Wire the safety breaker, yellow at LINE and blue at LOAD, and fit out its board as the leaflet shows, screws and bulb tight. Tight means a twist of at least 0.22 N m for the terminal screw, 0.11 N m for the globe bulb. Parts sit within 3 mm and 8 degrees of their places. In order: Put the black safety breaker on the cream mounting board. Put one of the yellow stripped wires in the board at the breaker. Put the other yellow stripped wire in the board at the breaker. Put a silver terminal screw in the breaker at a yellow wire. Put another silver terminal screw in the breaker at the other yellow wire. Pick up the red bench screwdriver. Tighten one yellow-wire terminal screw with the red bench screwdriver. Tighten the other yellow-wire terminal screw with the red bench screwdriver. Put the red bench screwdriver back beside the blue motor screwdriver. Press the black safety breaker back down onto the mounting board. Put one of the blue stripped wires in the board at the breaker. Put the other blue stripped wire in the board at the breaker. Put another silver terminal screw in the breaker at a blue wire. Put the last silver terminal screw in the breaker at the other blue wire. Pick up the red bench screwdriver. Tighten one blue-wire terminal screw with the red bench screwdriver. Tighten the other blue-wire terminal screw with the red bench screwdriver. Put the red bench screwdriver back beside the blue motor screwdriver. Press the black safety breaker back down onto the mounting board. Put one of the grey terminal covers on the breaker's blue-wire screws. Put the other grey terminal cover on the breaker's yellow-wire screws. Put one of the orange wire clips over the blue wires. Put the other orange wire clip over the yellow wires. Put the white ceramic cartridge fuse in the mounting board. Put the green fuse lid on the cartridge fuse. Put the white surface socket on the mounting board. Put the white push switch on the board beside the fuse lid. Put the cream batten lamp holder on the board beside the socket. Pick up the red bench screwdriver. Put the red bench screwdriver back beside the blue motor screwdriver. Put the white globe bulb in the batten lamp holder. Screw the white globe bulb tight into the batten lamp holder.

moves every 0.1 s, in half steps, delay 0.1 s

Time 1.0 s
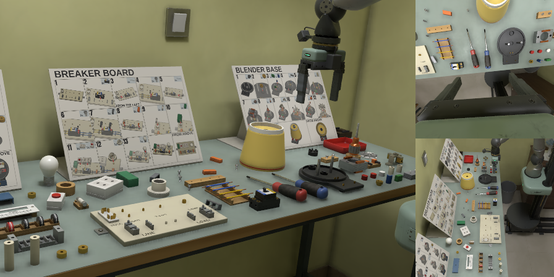C515 R575562584497600503582501557110e648469541

hold
B500500503
B500500510
B500500521
B500500532
B500500541
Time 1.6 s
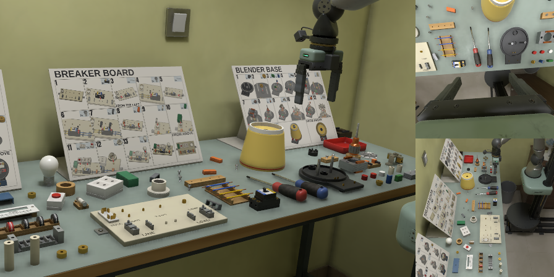C515 R573562580497600502579501561110e647469540

B500500550
B500500558
B500500565
B500500570
B500500574
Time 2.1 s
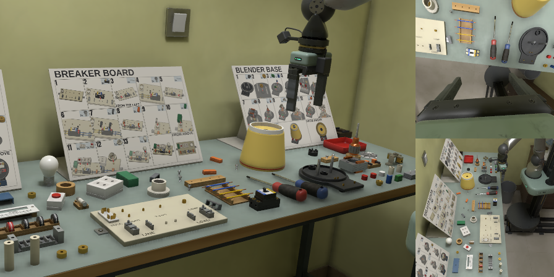C515 R562562557497600502564500577110e643469535

B500500577
B500500578
B500500578
B500500576
B500500574
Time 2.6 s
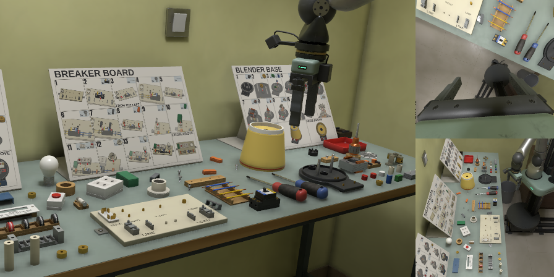C515 R555562523497600501539500592110e640469526

B500500569
B500500563
B500500556
B500500549
B500500540
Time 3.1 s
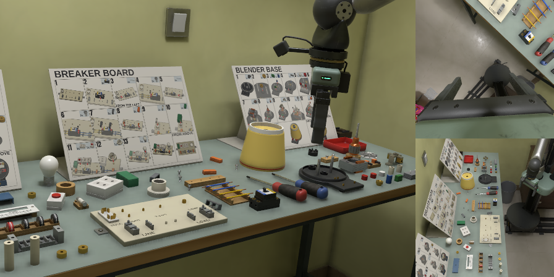C515 R558562495496600500515500599110e639469518

B500500530
B500500520
B500500510
hold
hold
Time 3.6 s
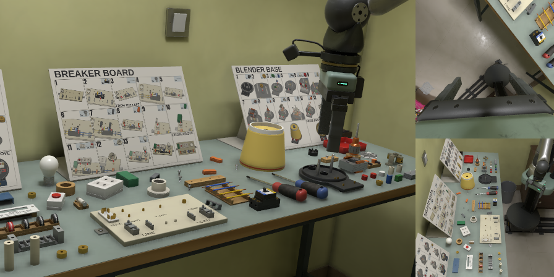C515 R560562486496600500507500600110e639469515

hold
hold
R472512526502508504500
R443522552502516507500
R431526560502518507500
R432524559505520506500
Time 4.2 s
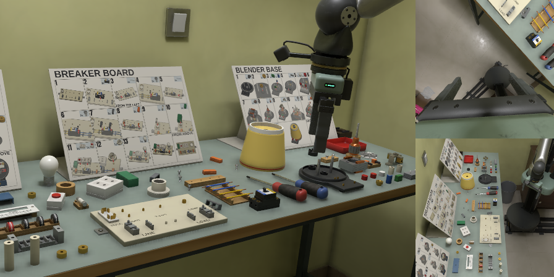C515 R554564491494600501513500599110e635470515

R432526556504520508500
R429528556504518508500
R432526556504518508500
R432526559504520508500
R432528562504520508500
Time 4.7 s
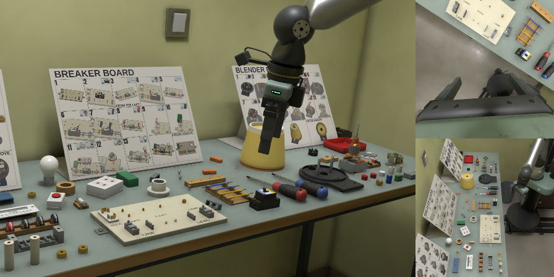C515 R535572507488599506531498595110e621475517

R431528560504518508500
R429528559504518508500
R429530556504518508500
R428528558504520508500
R428526558504518508500
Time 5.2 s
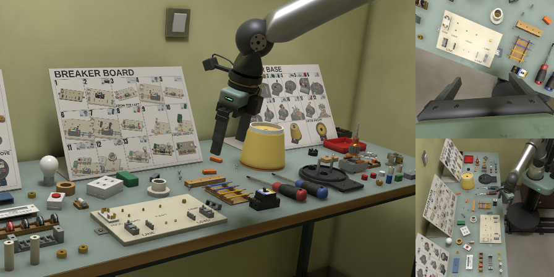C515 R515579524483598512548497588110e606484519

R431526560504518508500
R434528560503520510500
R434526560503520510500
R432526559504518508500
R430528558504518508500
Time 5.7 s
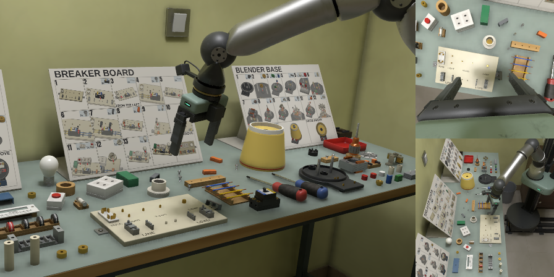C515 R496587540479596518564499577110e591497522

R434526553504518508500
R461514531504510505500
R487504507
hold
hold
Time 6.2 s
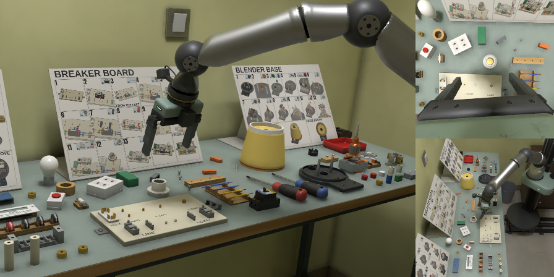C515 R484592551477595524572500569110e581509525

R489494537504500505500
R478486574510500510500
R474484589511500511500
R473482585511500511500
R473482588511500511500
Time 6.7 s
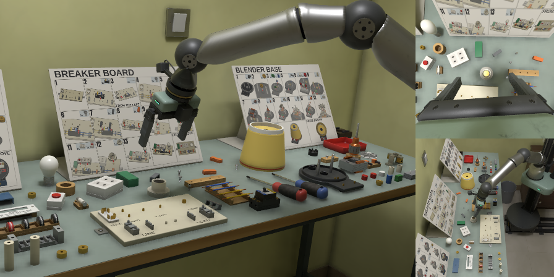C515 R480590561473592528572500569110e580511529

R474486586510500510500
R474484586513500510500
R474484586513500510500
R473482585511500511500
R473482588511500511500
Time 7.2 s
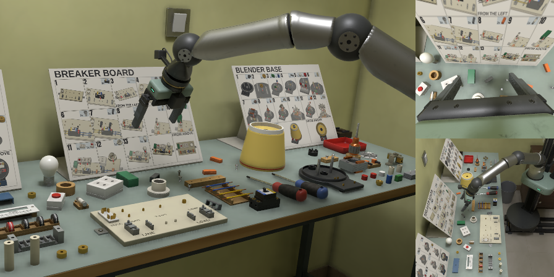C515 R472585587464585538572500569110e577519538

R473482585511500511500
R475484579510500510500
R485490549507500508500
R495498516
hold
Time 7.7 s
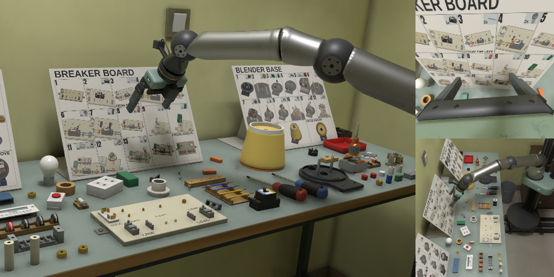C515 R466581608457578545572500569110e575532549

hold
R484484518511502509500
R470468535521504519500
R466464537526504522500
R469460534527504524500
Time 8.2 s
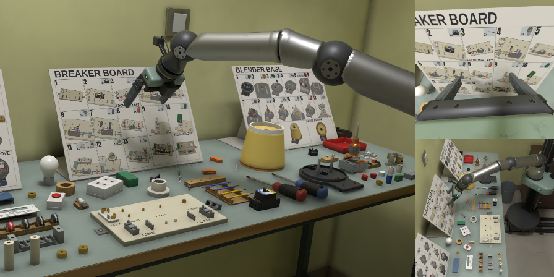C515 R463577612452571552573500568110e574534548

R469458534526506522500
R468458538526506522500
R468462536526504522500
R478470526519502517500e496588535
R490486510e501570531
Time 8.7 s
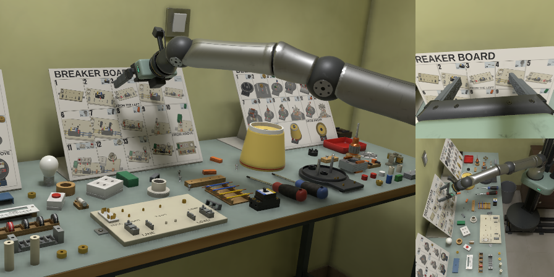C515 R455567620443547568576499565110e572544549

hold
R500496500
hold
hold
R505504496497500498500e498448476
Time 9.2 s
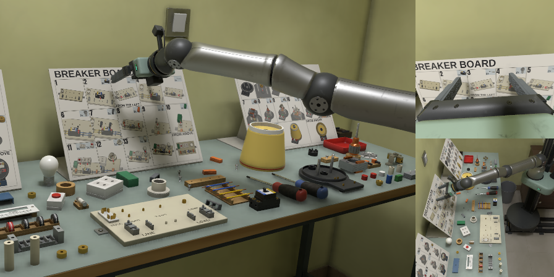C515 R453564622441540570577500564110e572552553

R516512489492500497500
R522512481488500496500
R523514483486500495500
R521518486488500496500
R523516480485500496500
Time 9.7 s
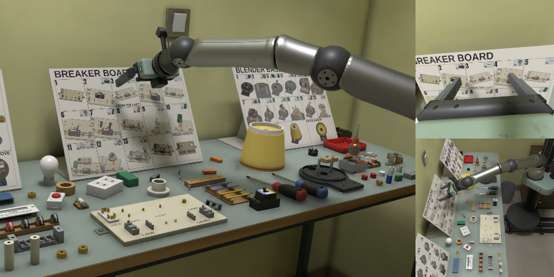C515 R457567620442547567577502564110e573535545

R536528472476502492500
R549536462469502488500
R553538457467500487500
R552540459467502487500
R546542467468506483500
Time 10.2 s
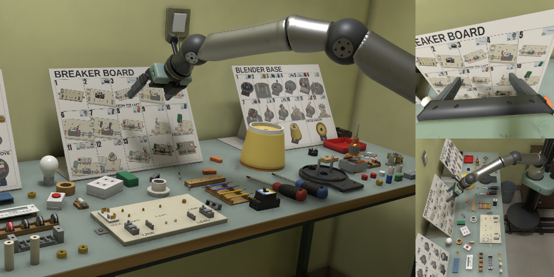C515 R466574613446562557577510563110e579519543

R541544473469508481500
R541544476469510481500
R544544476470512480500
R542544475472512481500
R541544476472512481500
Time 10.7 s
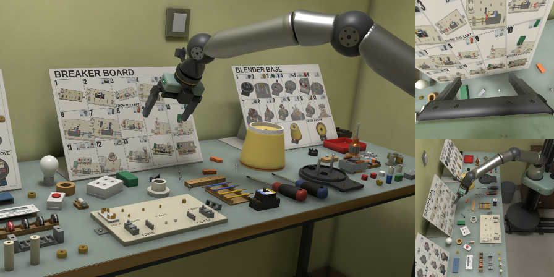C515 R480586604463586537584514552110e581517548

R540542475470510480500
R538542474470510480500
R539540472471512482500
R535534477475510483500
R521518489485506491500
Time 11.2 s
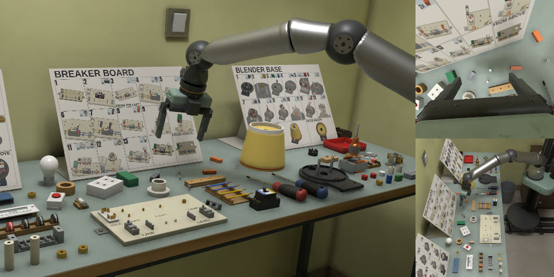C515 R491598597483597514592511539110e581522554

hold
R500498500500500500500
hold
R499502492500504500500
R502502468498514496500
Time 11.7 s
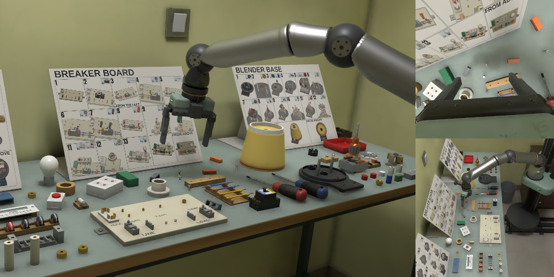C515 R493600595487599508593509536110e581524555

R499504446496524495500e495486476
R499506436496528495500
R500506437496528495500
R499504436496528495500
R499502439496528495500
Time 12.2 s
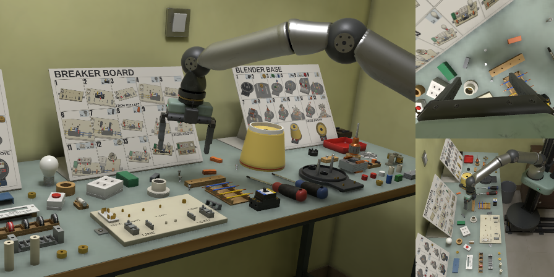C515 R493602584492599508598507518110e579521548

R502504438495528496500
R502506436495528496500
R499504436496528495500
R499506436496530495500
R506512434497532498500
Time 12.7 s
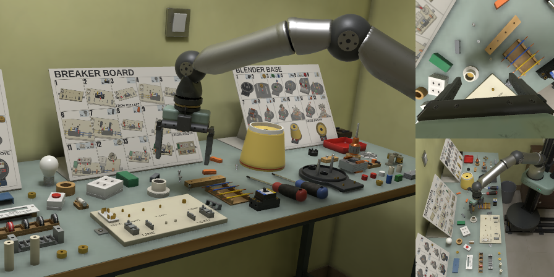C515 R493603565499600505599502488110e578519539

R512516431500534500500
R512516429500534500500
R511518430500536500500
R511518430500536500500
R511516430500534500500
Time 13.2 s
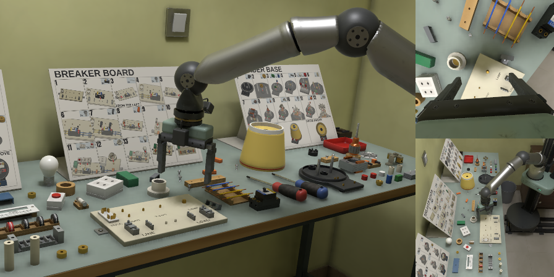C515 R496607548501600504591501459110e578514527

R510518432500534500500
R510516442500532500500
R506508466
R502500491500504500500
hold
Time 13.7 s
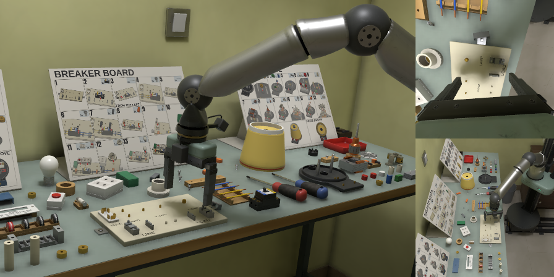C515 R499611530502600504574501433110e579513516

R500500500
R511500506500500500460
R542500525500506500460
R571498539500512500460
R583496546500512500489
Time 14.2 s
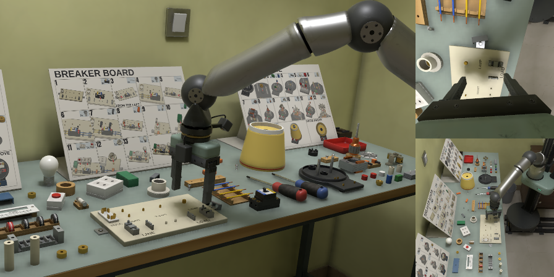C515 R503611532502600504573501431071e581509517

R583494546500512500500
R584494545500512500500
R585492543500512500500
R586492546498512499500
R586494546498514499500
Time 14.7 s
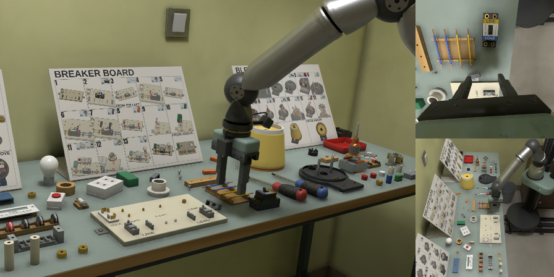C515 R526610545502600504564502423060e593494521

R586496546501512498500e544466524
R575496540501510498500
R542498525
hold
hold
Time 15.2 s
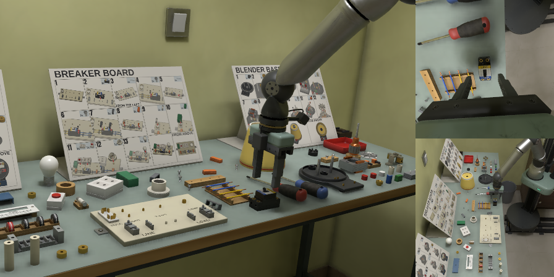C515 R546608556502600503556501417060e603486526

R500500500500502500500
hold
R500506500500500500489
R503524502500500500500
R506538502498502499500
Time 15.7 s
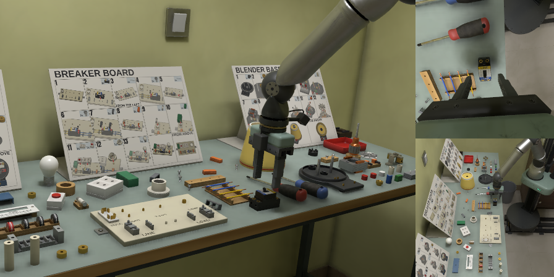C515 R546609556502600503556501417060e602486526

R504540501
R500536500
R500536500
R502530501
R502518501
